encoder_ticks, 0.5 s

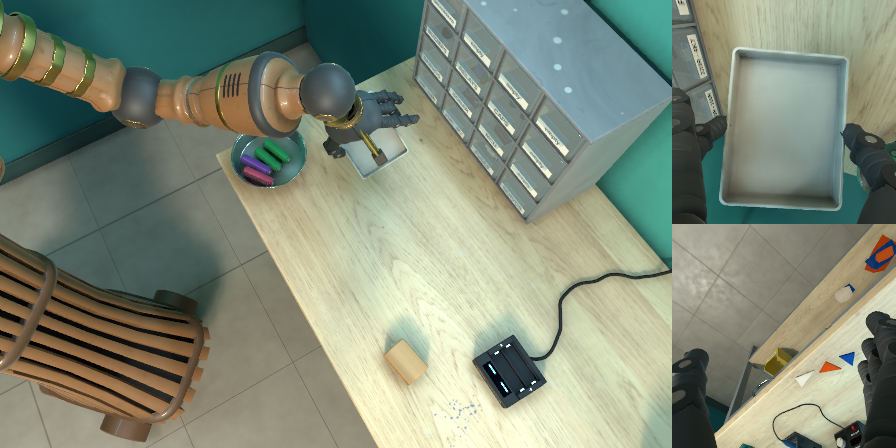R joints 53 0 62 0 -115 -90, 699 -237 1114, 0 0 -100, 0 100 0, 126, tips 0 -75 145, 23 74 147, 0 74 147, -23 74 147. L joints 22 18 93 -3 -103 36, 590 435 1011, 17 35 -92, -71 -60 -36, 93, tips 0 58 145, 23 -84 143, 0 -53 147, -23 -78 145. Torso joints 906. Camera 693 -70 1825, -13 37 -92, 96 26 -3
2656,2048,2751,2048,737,1023,126,0,-75,145,23,74,147,0,74,147,-23,74,147,2295,2254,3101,2016,877,2458,93,0,58,145,23,-84,143,0,-53,147,-23,-78,145,906

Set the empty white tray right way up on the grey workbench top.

2658,2048,2746,2048,740,1023,126,0,-75,145,23,74,147,0,74,147,-23,74,147,2365,2274,2935,2182,1018,2630,78,0,30,144,23,-88,140,0,-12,140,-23,-79,145,906
